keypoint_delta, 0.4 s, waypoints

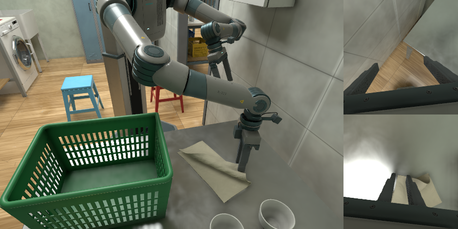R 256 575 505, -1 99 -11, -11 -11 -99, 30. L 267 437 893, 36 91 -21, -50 0 -86, 128. Camera 589, 0 57 82, 100 0 0

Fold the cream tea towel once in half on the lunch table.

R498504489499499486503502517 L501500499498499501498500501
